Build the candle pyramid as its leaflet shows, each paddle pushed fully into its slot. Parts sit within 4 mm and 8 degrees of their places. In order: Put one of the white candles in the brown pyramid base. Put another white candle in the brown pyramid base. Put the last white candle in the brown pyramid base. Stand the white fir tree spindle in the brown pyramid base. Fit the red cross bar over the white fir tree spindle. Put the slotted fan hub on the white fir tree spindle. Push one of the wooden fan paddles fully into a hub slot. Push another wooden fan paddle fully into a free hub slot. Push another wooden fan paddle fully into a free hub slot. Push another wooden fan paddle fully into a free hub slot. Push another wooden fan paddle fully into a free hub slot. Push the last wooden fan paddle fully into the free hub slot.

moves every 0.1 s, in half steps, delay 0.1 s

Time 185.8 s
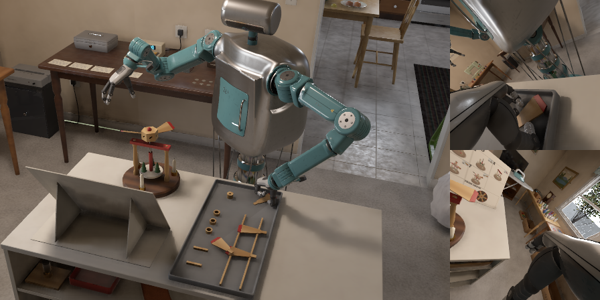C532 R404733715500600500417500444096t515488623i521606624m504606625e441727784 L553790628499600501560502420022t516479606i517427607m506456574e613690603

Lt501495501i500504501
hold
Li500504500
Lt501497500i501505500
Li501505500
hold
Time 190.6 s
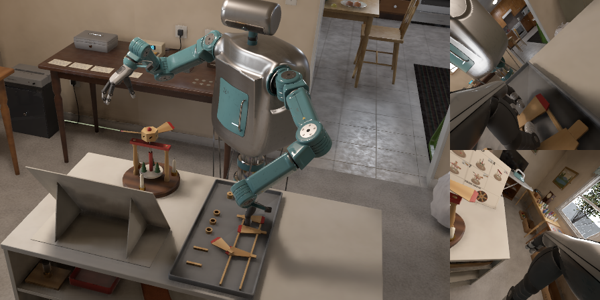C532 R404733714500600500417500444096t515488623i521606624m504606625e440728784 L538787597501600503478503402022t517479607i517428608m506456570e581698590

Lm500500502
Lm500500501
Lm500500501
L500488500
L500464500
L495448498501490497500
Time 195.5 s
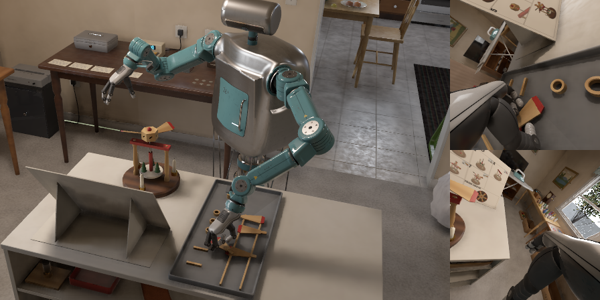C532 R404733714500600500417500444096t515488623i521606624m504606625e441727784 L513788560516598492578492562024t516480607i516426608m506456574e583695590

Li500505500
Lt500497500i500505500
Li500505500
Lt500500499i500501500
Li500501499m500500499
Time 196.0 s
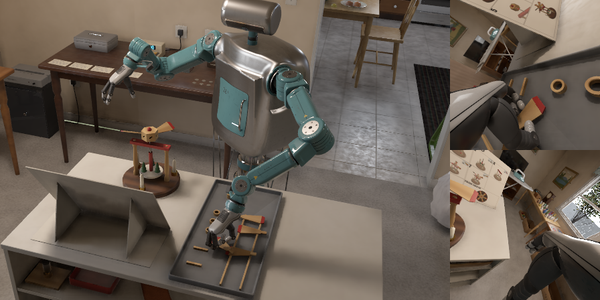C532 R404733714500600500417500444096t515488623i521606624m504606625e441727784 L513788560516598492578492562016t517476607i517433608m506456574e583695590

Lt500498499i500502498m500500497
Lt500498499
Lt500497499i500504499m500500497
Lm500500497
Lm500500497
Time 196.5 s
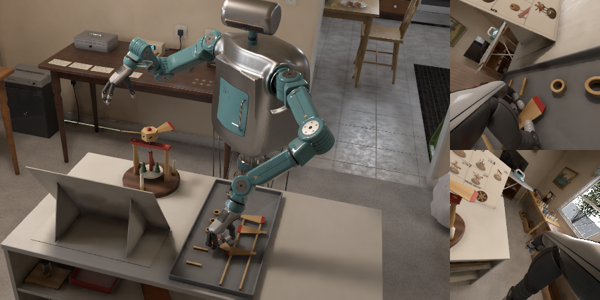C532 R404733714500600500417500444096t515488623i521606624m504606625e441727784 L513788560516598492578493562016t517475606i517433607m506456571e583695590

L500500500t500498499i501504499m500500497
L499498498m500500497
L499492498
L500484500m500500497
L500480500
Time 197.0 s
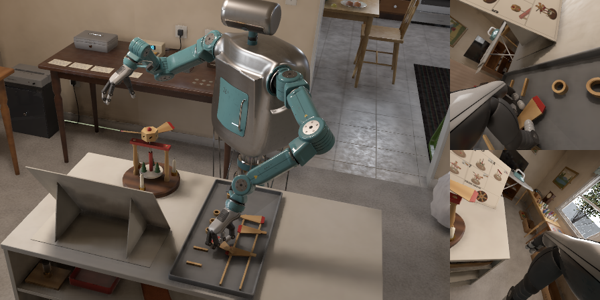C532 R404733714500600500417500444096t515488623i521606624m504606625e441727784 L513786560516598492578492562016t517475606i517433608m506456566e583695590

L500476500
L498476501
L498480501
L500486500
hold
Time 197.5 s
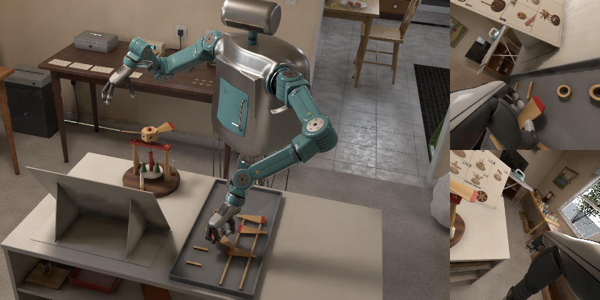C532 R404733714500600500417500444096t515488623i521606624m504606625e441727784 L513781560516598492578493562016t517475606i518433608m506456564e585693590

L500496500
hold
hold
hold
L505500502498484496500
L512500505499468494500
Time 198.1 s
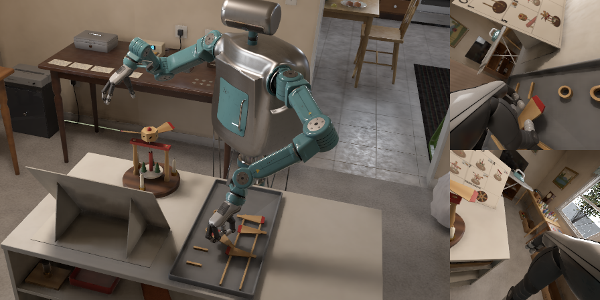C532 R404733714500600500417500444096t515488623i521606624m504606625e441727784 L513780560516598492578492562016t517475606i518433608m506456564e586693591

L520500508498458496500e487498497
L531502511496454500500
L547502512497452508500
L561504514498454517500
L570504514498462523500
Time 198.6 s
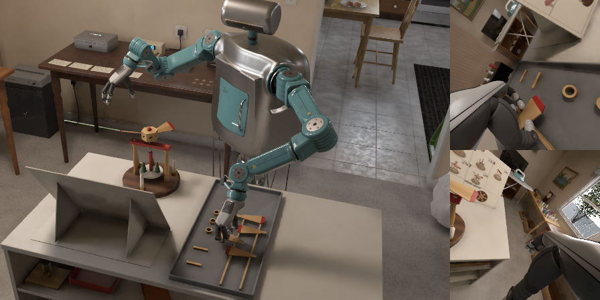C532 R404733714500600500417500444096t515488623i521606624m504606625e441727784 L520780563518598497551494586016t517475606i518433608m506456564e586693591

L572506513499470528500
L554516508500480522500
L531528504500488513500
L512528501
L503522501
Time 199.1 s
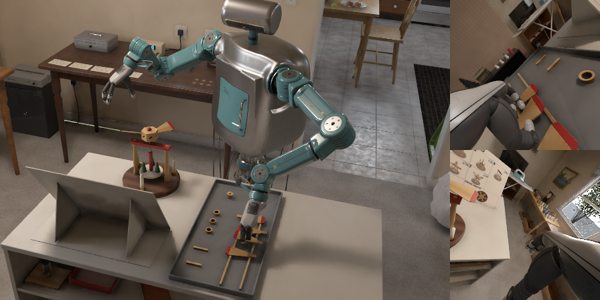C532 R404732715500600500417500444096t515488623i521606624m504606625e441727784 L534784565500600498528502596015t517475606i518433608m506456564e600693595

L500514500
L500508500
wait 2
Lt500499499i500502499
Lt500501500i500501500
Li500499500
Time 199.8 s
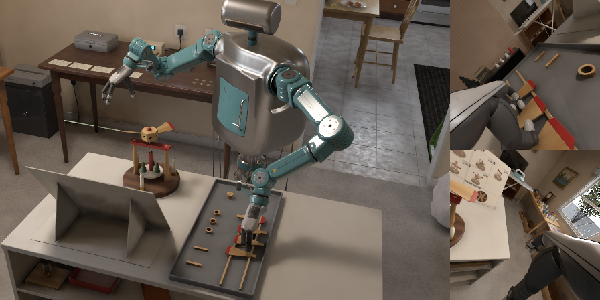C532 R404733714500600500417500444096t515488623i521606624m504606625e441727784 L534787565500600498528502596015t517475606i517433608m506456564e599694595

Lt500502500i500498500
Lt500503500i500497500
Lt499504500i499495500m500500501
Lt499505500i499494500m500501505
Lm500500506
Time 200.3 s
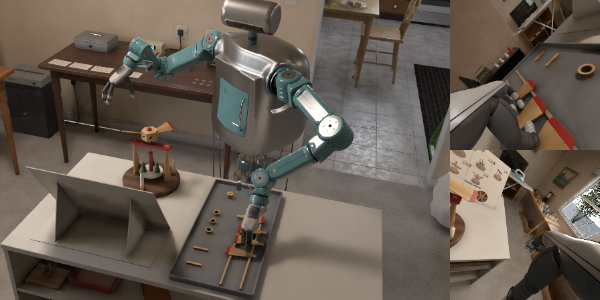C532 R404733714500600500417500444096t515488623i521606624m504606625e441727784 L534787565500600498528502596020t517478606i517430608m506456564e599694595

Lm500500506
Lm500500505
Lm500500504
Lt500499500
L500490500
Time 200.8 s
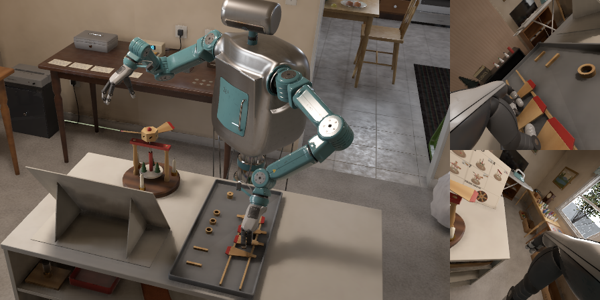C532 R404733714500600500417500444096t515488623i521606624m504606625e441727784 L534787565500600498528502596026t516482606i516425608m506457573e599694595

L500470500
L500454500
L500452500
L500464500
hold
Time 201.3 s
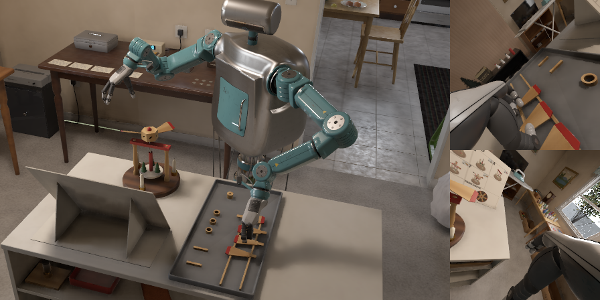C532 R404733714500600500417500444096t515488623i521606624m504606625e441727784 L534779566500600498528502596025t516481606i516425608m506457574e603692597

hold
L500500500
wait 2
Lt501502504i500497505m500500504
Lt503509513i500487514m499495523
Lt502520517i502476516m498472544
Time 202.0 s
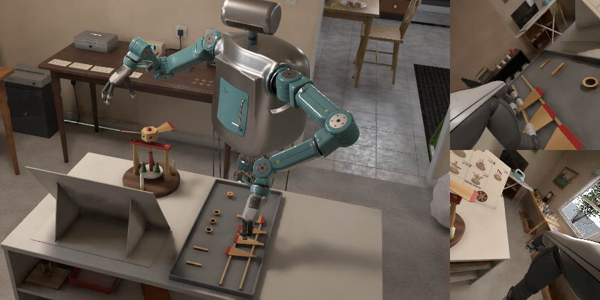C532 R404733714500600500417500444096t515488623i521606624m504606625e441727784 L534777565500600498528502596026t516481607i516424609m506457575e604691597

Lt497526512i504475509m497448544
Lt498521505i505485503m497448527
Lt498512500i503494500m501466509
Lt499505499m501482500
hold
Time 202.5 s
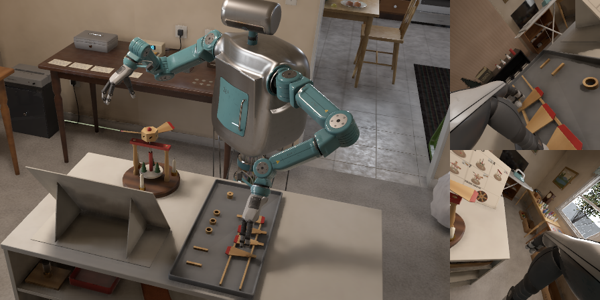C532 R404733714500600500417500444096t515488623i521606624m504606625e441727784 L534777565500600498528502596096t516510624i521395624m503402626e604691597

hold
L484496499505516497500t500498501i500503501m500503500
L465494502512534492500t500492501i500508501m500509500
L452492502514550488500t500488501i500511501m500512500
L448490504515558486500t500487501i500512500m500512500
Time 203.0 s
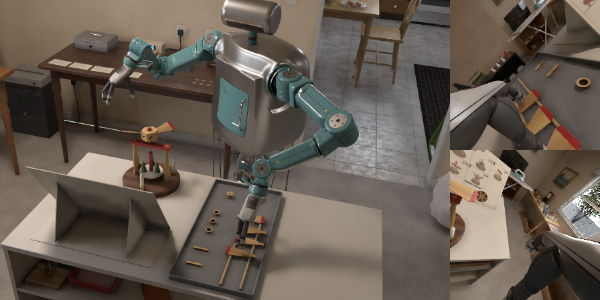C532 R404733714500600500417500444096t515488623i521606624m504606625e441727784 L531777566502600502539497592096t515510624i521398625m504398625e603691597

L449488506513562486500i500510500m500512500
L453490509511562487500i500511500m500512500
L458492510508564489500t500497498i500511500m500512500e460494484
L463494512506566490500t500493499i500511500m500511500
L469494514504566491500t500490500i500504500m500505500
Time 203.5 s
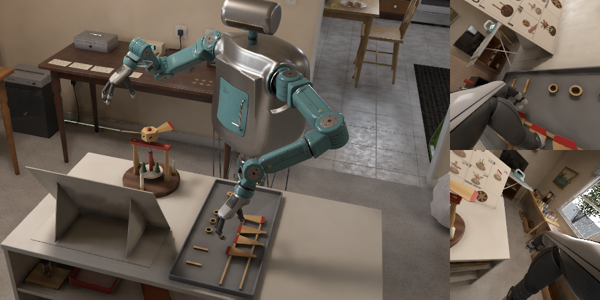C532 R404733714500600500417500444096t515488623i521606624m504606625e441727784 L519774568517598508580481558064t515496625i521417626m504418625e594691593

L477496516505564493500t500489500i500504500m500503500
L483496515504564495500t500498500i500503500m500502500
L488496515504566495500t500496499i500507499m500504499
L493498517504566498500t500498500i501501500m500501500
L499498516504566500500t500497500i500501500
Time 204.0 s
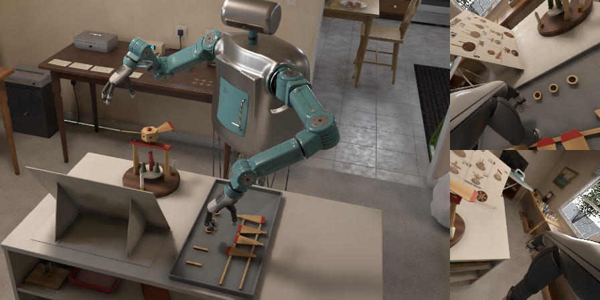C532 R404733714500600500417500444096t515488623i521606624m504606625e441727784 L513773571525597499597475503046t515486624i521425625m504425625e587690591

L506498515504566500500t500498500i500498500
L510500515505566502500t500498500m500499500e485500497
L516500514506566504500
L520500512506564504500
L527500513509564504500
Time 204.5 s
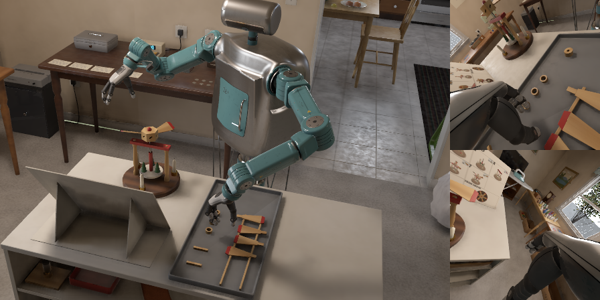C532 R404733714500600500417500444096t515488623i521606624m504606625e441728784 L515773575520597489582477448042t515482624i521425625m504425625e583691590

L531502511509566504500
L534500509511566503500
L537500510511564503500
L541500510512564505500
L545502508513564504500e487500497
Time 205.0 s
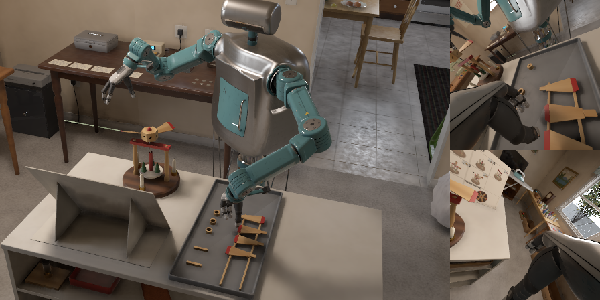C532 R404733714500600500417500444096t515488623i521606624m504606625e441727784 L523772578509599489540486409042t515482624i521425625m504424625e581693590

L548500507513564504500
L548498507513562504500
L544500507513552503500
L533500503510540502500
L519500502505522502500
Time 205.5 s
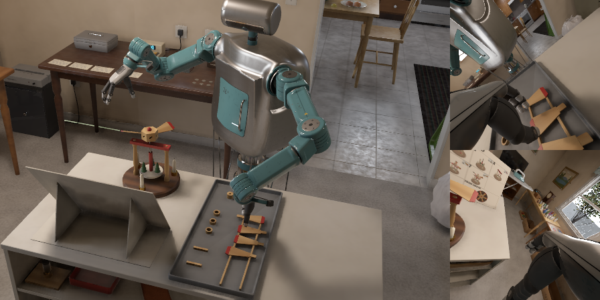C532 R404733714500600500417500444096t515488623i521606624m504606625e441728784 L534772581501600498487499401042t515482624i521425625m504424625e581694590

L507500501503508501500
L503500501500502500500
hold
hold
hold
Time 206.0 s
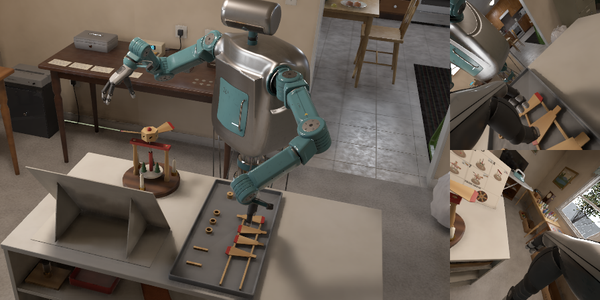C532 R404733714500600500417500444096t515488623i521606624m504606625e441728784 L537772581500600501476501403042t515482624i521425625m504424625e581694590

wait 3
L500522496
L501544493499498498500
L502550495
L501544497
L502532499
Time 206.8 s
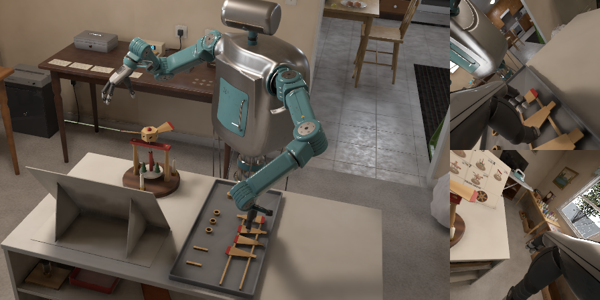C532 R404733714500600500417500444096t515488623i521606624m504606625e441728784 L537779580501600501477501403042t515482624i521425625m504424625e578697590

L500522500
L500512500
hold
hold
hold
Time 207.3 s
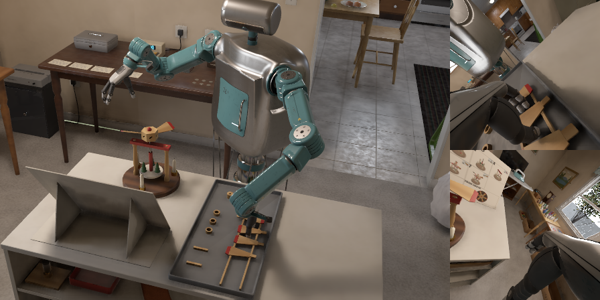C532 R404733714500600500417500444096t515488623i521606624m504606625e441728784 L537785580501600500477501403042t515482624i521425625m504424625e576700590

hold
Lt500495500i500504500m500505500
hold
Li500504500m500505500
Lt500496500i500504500m500505500
Lt500496500i500504500m500505500
Li500504500m500505500
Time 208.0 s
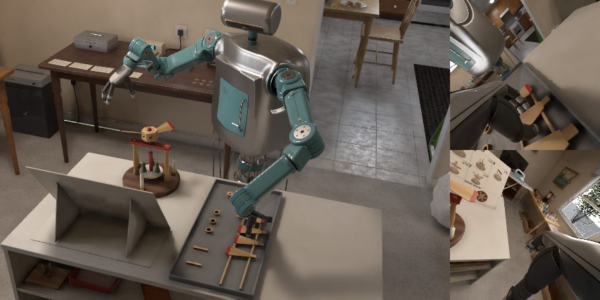C532 R404733714500600500417500444096t515488623i521606624m504606625e441728784 L537785580501600500477500403032t516477624i521430625m504430625e576699590

Lt499501500i500504500m500499500
Li500502500
Lt500495499m500503499
Lt501489498i500503499m500505499
L500498500t501487497i500505498
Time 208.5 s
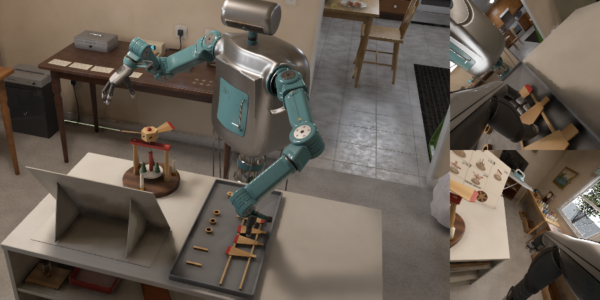C532 R404733714500600500417500444096t515488623i521606624m504606625e441728784 L537785580501600500477500403030t515477625i521433625m504431626e576699590

L500492500
L500482500i500506499m500505499
L500470500i500506499m500506498e508482498
L500464500
L498462501
